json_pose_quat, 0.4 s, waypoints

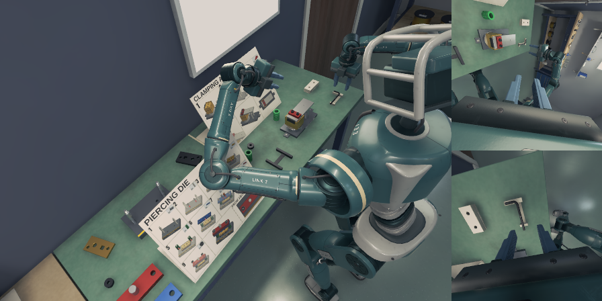R 457 -322 928, 0 -1 -100, -97 -26 0, 43. L 437 79 1178, 0 -82 -58, 0 -58 82, 24. Base. Camera -170 618 1814, 57 -28 -77, -56 -82 -12
{"right": {"position": [0.457, -0.322, 0.928], "rotation": [0.003, 0.792, -0.610, 0.002], "gripper": 0.043}, "left": {"position": [0.437, 0.079, 1.178], "rotation": [0.459, 0.888, -0.002, 0.001], "gripper": 0.024}, "base": [0.000, 0.000, 0.000]}

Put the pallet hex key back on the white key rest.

{"right": {"position": [0.445, -0.323, 0.961], "rotation": [0.003, 0.793, -0.610, 0.001], "gripper": 0.050}, "left": {"position": [0.437, 0.080, 1.178]}}
